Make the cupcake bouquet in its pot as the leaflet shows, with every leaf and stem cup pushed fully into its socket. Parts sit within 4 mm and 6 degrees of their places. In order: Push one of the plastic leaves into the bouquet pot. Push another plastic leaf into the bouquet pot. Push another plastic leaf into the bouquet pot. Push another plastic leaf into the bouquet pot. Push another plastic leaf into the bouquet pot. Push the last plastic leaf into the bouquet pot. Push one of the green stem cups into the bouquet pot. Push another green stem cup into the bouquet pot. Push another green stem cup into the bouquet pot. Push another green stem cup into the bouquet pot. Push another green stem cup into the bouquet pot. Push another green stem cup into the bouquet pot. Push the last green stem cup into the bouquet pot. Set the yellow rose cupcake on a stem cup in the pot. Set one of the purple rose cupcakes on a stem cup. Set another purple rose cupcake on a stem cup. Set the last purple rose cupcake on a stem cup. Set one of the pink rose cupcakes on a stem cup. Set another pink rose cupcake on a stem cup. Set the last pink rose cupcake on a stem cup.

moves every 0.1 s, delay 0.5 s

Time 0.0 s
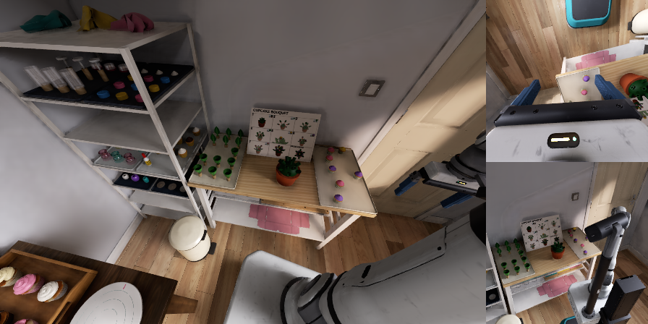C547 R635612316503600500405503531110e568519264

hold
B503500504
B510500515
B520501531
R500501503 B530501548
B538501563
B543502576
R499500501 B545504586
B546505591
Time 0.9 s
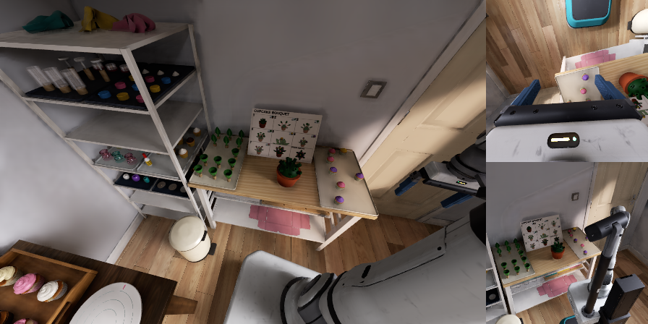C547 R635612316503600500405503531110e568519265

B543505590
B538508581
B532510562
B522510538
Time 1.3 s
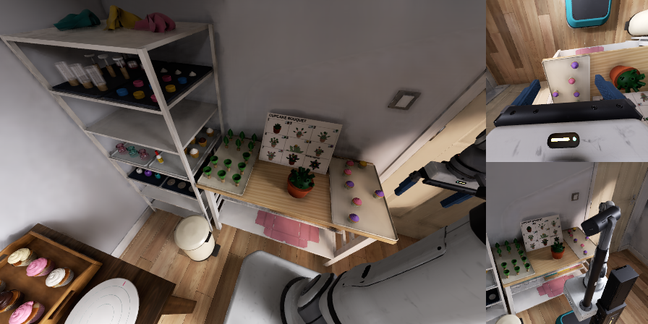C547 R635612317503600500405503531110e567520264

R501500497 B511512513
R501499495
hold
hold
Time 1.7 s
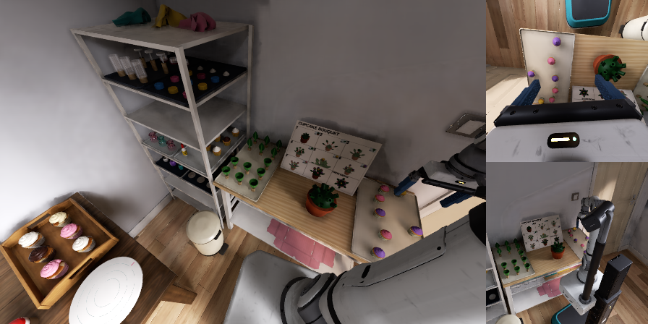C547 R635612317503600500405503530110e567519262

hold
hold
hold
hold
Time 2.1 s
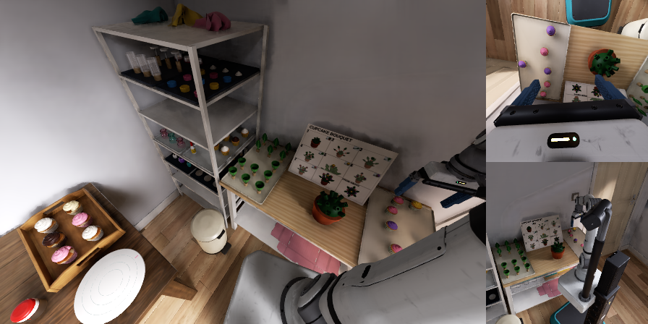C547 R635612316503600500405503531110e568519264

hold
B500500500
R500504500e500504500
R499510498e500511500
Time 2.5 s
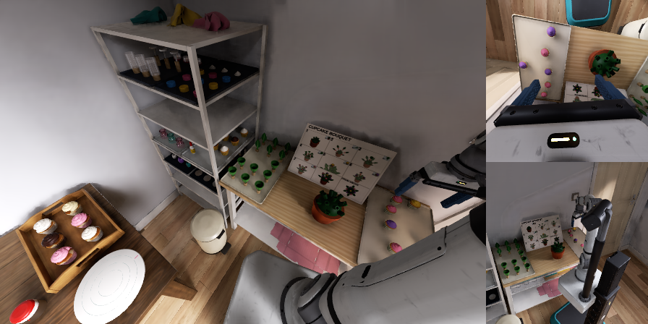C547 R635612316503600500405503531110e568519264

R500517501e500518500
R501522501e501521500
R500526499e502522501
R500526500e502521501
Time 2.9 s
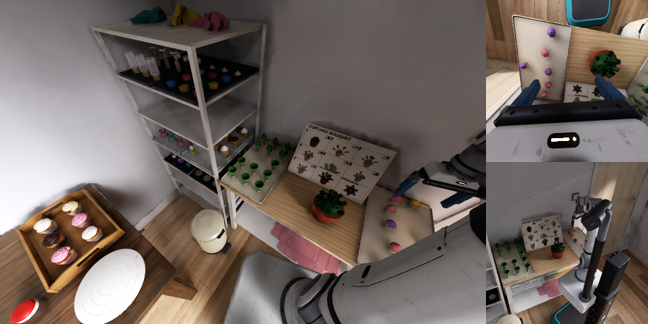C547 R635612316503600500405503531110e568519265

R500521501e500520500
R500518500e499520499
R500520499e500521500
R500521500e500521500
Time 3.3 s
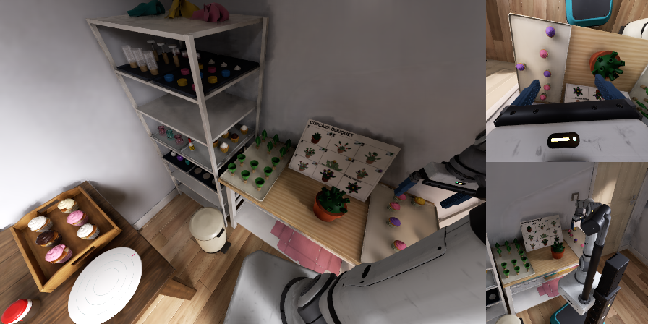C547 R635613316503600500405503531110e568520265

R500520500e500521500
R499520500e499521500
R500521500e500521500
R500521500e500521500
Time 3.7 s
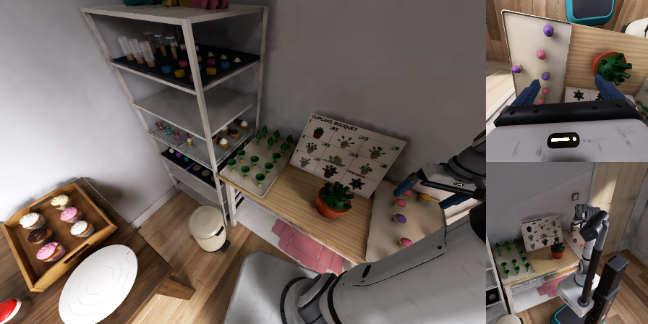C547 R636614316503600500405503531110e568520265

R500519500e499521499
R500514500e498521498
R500508500e498513499
hold
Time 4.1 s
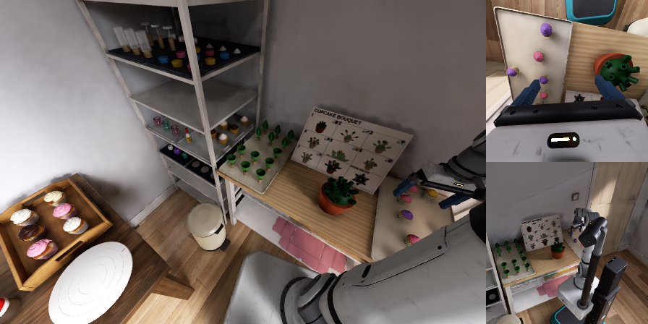C547 R635614316503600500405503531110e568520265

hold
hold
hold
hold
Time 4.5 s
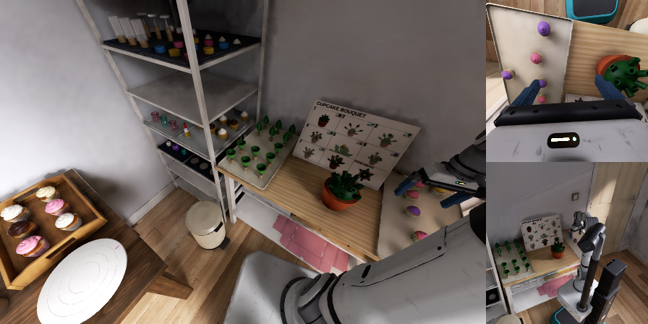C547 R635612316503600500405503531110e567519264

R495493506499497499460
R488487513499493497460
R480489522497486494460
R474496529495479491460
R470502535495474490464
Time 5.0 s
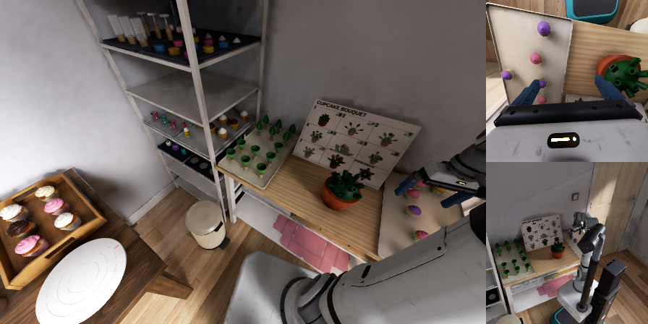C547 R635612316503600500405503531110e568519264

R468504537495472490500
R467506538495472489500
R467508540494473489500
R465508541494473489500
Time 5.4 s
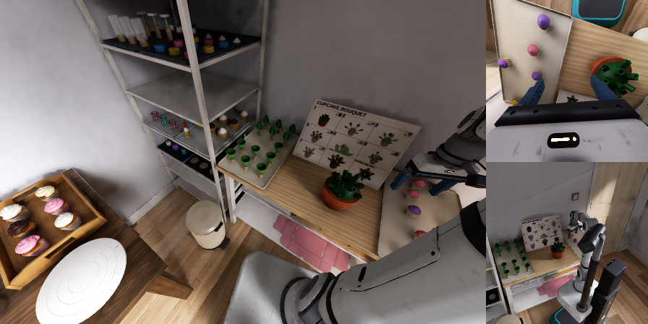C547 R627608325513599497401513510083e562519264

R464509542495472490500
R463510543495472490500
R463510544495472490500
R462510545495472489500
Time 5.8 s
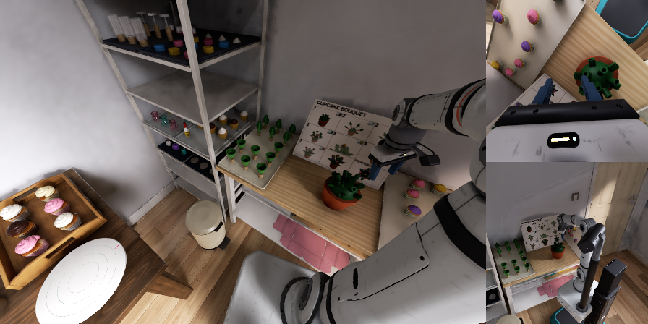C547 R613611341530595497409528468056e558519268

R463510544495472489500
R463511545495473490500
R463511547495473490500
R463511547495472489500
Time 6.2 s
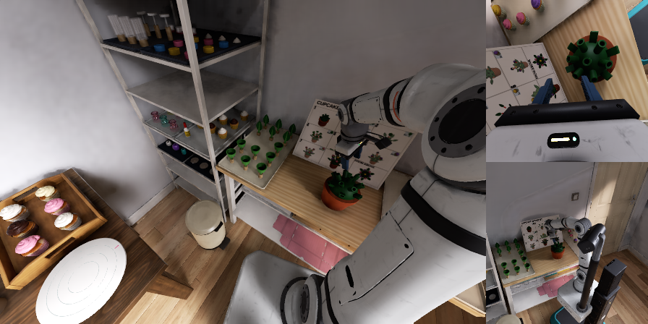C547 R596615359545589506436536432056e555521277

R463511547495472489500
R462512546495472489500
R462513546494472489500
R463513546494472489500
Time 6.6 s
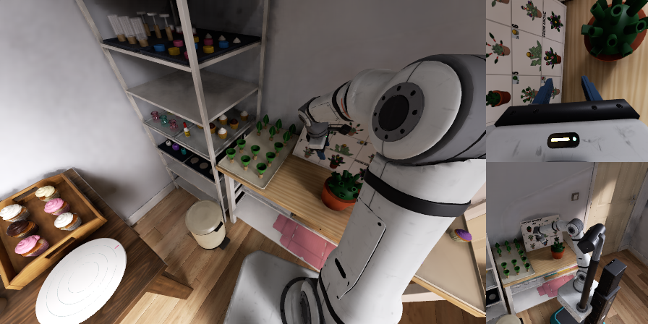C547 R580620378554582519476537410056e549525289

R465513545495472490500
R466513544495472490500
R467512543495472489500
R468513543495472489500
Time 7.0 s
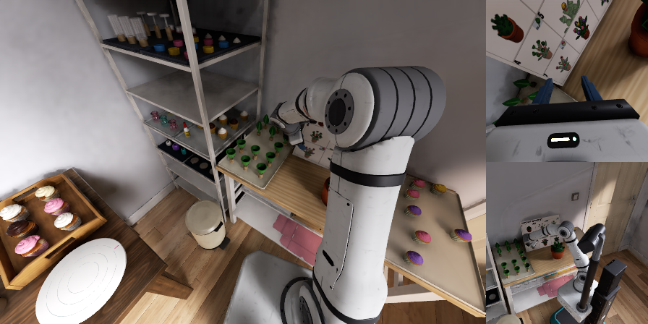C547 R563625398556575536521529407056e541531302

R472515542495473490500
R478516539496478492500
R486516534497484494500
R497515525499491497500
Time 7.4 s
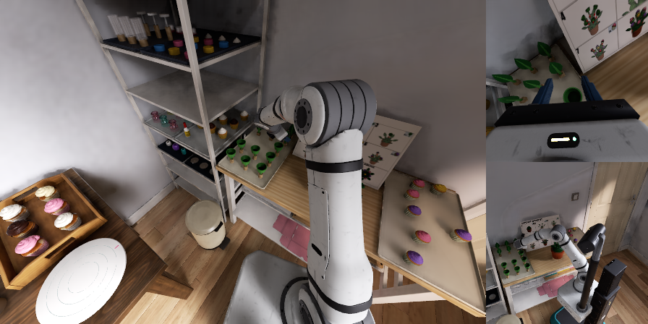C547 R547630417549570552561515422056e534540312

R506512516
R507507508
hold
hold
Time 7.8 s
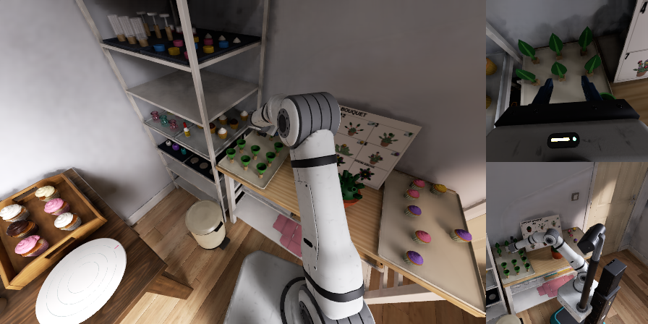C547 R537637433539568562584501446056e531549322

hold
R505506506
R509513511
R511515513
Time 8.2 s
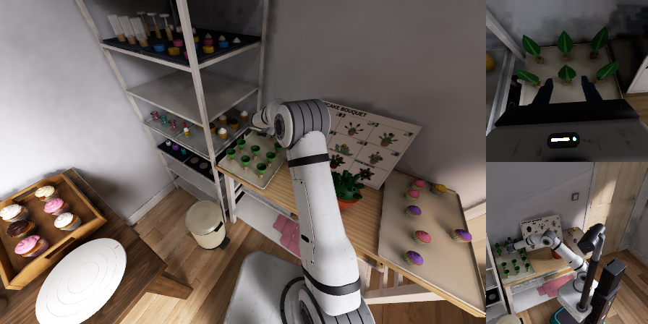C547 R538641438538567563586501448056e531553325

R509512511500500500460
R505507507500500500460
R502503504500500500460
R501500501501500500460
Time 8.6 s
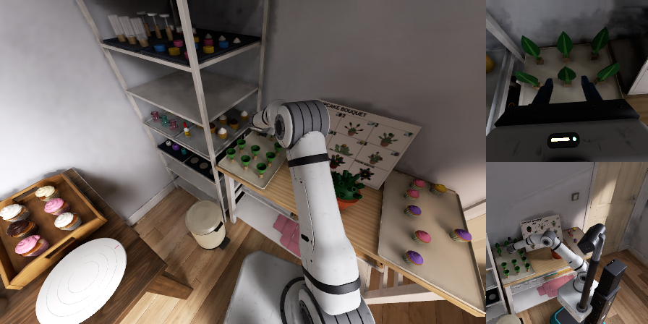C547 R539643439538567564586501448056e532554327

R501500500500500500460
R500500499500500500490
R500500500500500500490
R500500500500500500490
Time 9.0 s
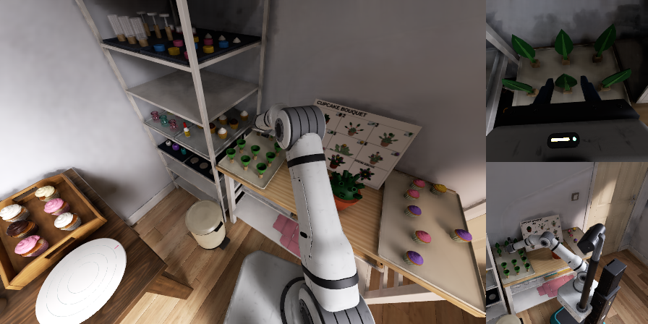C547 R542647443538568563586501448049e533559330

hold
hold
hold
R500490500
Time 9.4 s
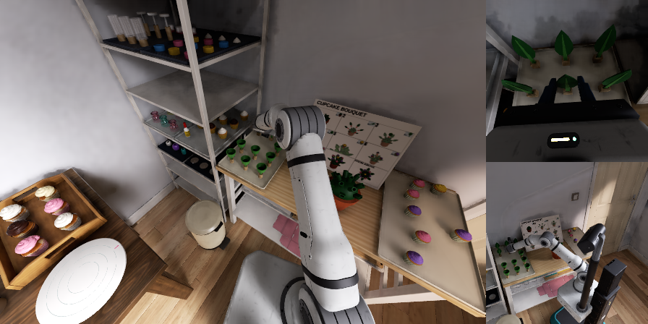C547 R543647444538567564586501448041e533560331

R500479500
R501467498500501501500
R503460495500503502500
R508455485500509507500
R513453475501517511500
R518457466501522514500
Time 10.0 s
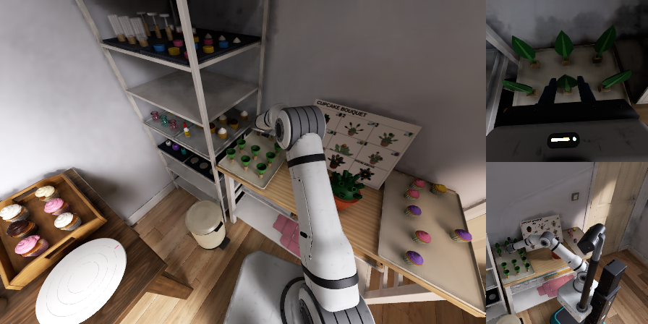C547 R543645444538567564586501448041e533558329

R521464460501523516500
R524471455501524517500
R526474451501525517500
R527479448501525517500
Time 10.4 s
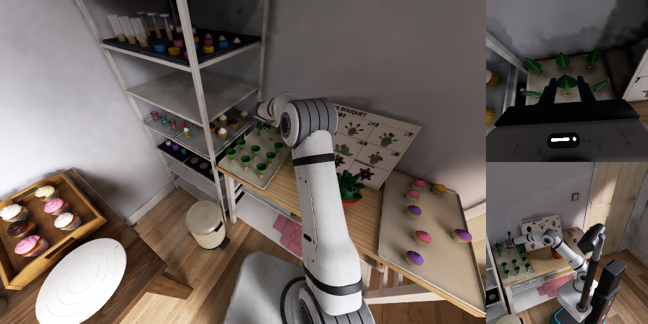C547 R545627439539570560580507440041e536547321

R527483446500524516500
R527487445500524516500
R528490444501524516500
R529492444501523516500
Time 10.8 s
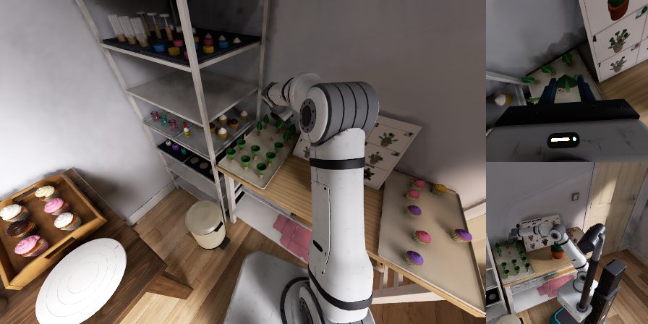C547 R555612422540578548551525418041e542535307

R529494444500523516500
R528497444500523516500
R528500443500523516500
R527501443501523516500
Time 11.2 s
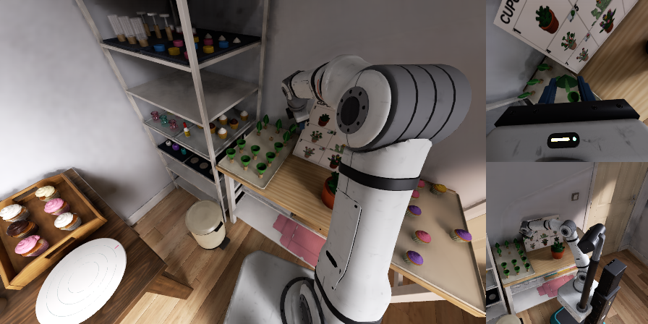C547 R566605399534587536512534407041e549525290

R527503446501523515500
R527505446500523515500
R527507446500524516500
R528509446500524516500
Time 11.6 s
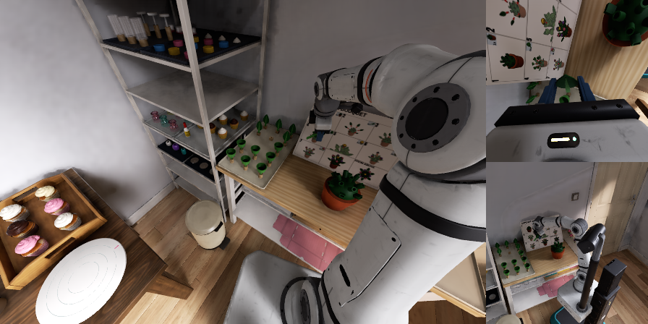C547 R579603375523593527472533410041e553519272

R528512447500523515500
R527515448500520514500
R527518449500516511500
R527522450500509506500
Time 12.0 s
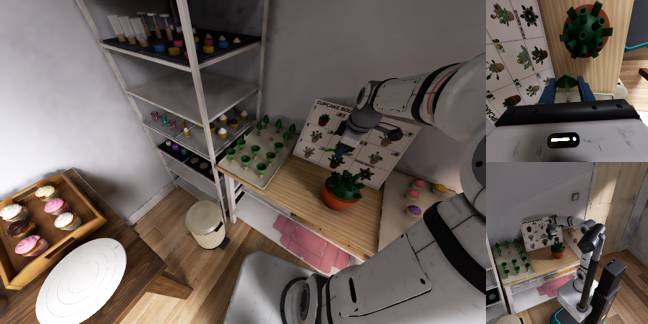C547 R591604352509597523437523426041e553517259

R525525453499504502500
R520527464
R514528477
R506521493
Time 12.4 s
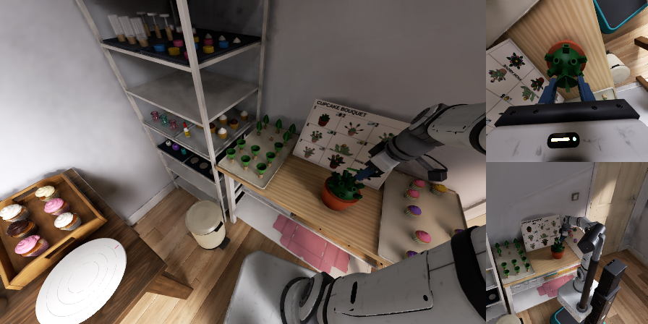C547 R603610330494597524413507450041e552517253

R500511503
R498505506
R498503504
R499502502
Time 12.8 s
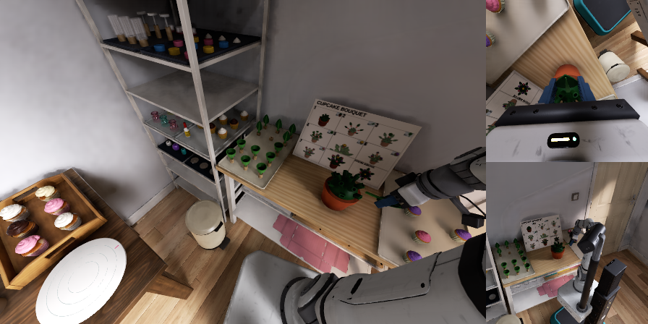C547 R612620313492597524410503456041e555517255

R499501502
hold
R500500500
hold
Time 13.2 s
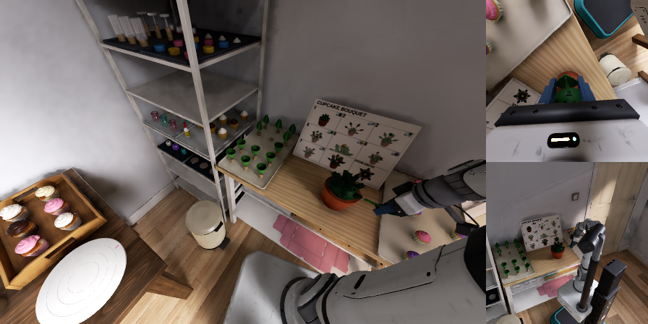C547 R613625313492597523410503456041e557517256

hold
R499501501
R498502503501499501500
R498502504
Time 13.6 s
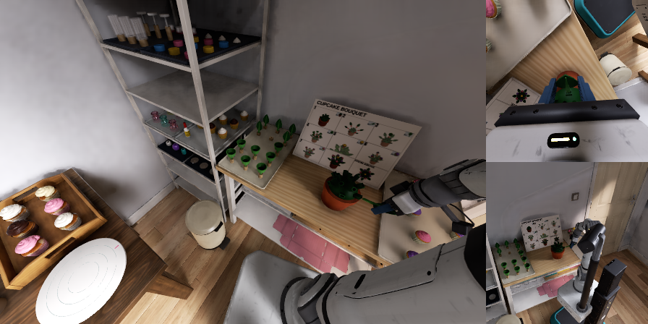C547 R612625314492597523410503456041e557517256

R499502504
R498503505
R497503506
R498502504
hold
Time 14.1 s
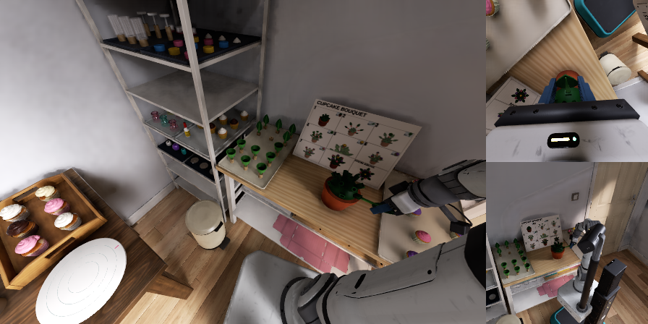C547 R612626315491597524411503455041e558517257

hold
R498502503
R496503507
R497504507
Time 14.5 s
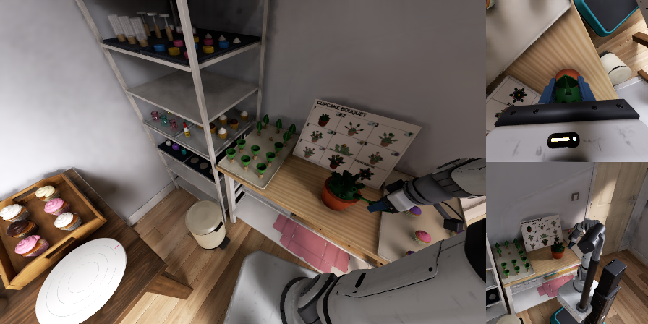C547 R611627317491597524411503455041e559517258

R498503505
R498502504
R498502503500500500514
R498501502500500500511
hold
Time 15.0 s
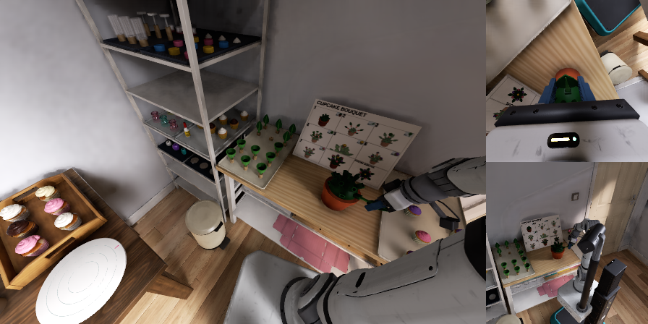C547 R610628319491597524411503455041e559518259

R500500501
hold
hold
hold
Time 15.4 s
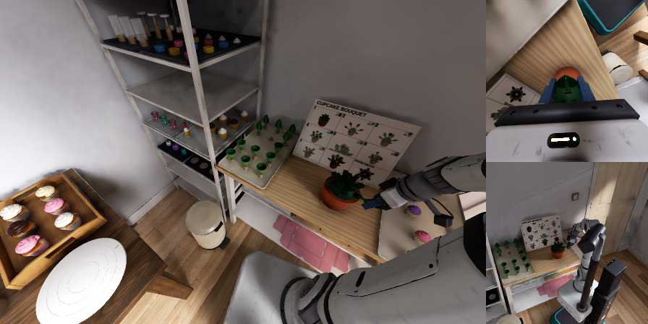C547 R609629320491597524411503455045e560518260

R502489497
R501477497
R493469507501504500500
R483468522502508500504
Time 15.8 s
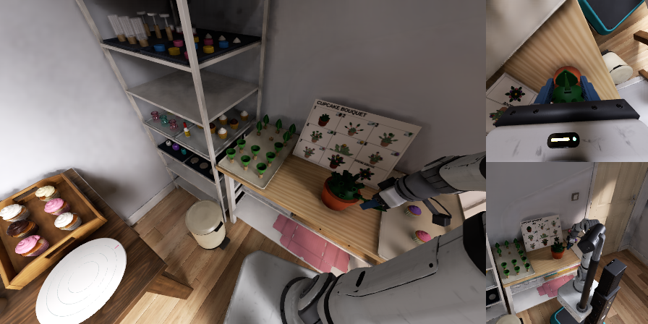C547 R609629320491597524411503455052e560518260

R474475537503511501500
R469483547504514501500
R466490551504515501500
R464494551505514501500
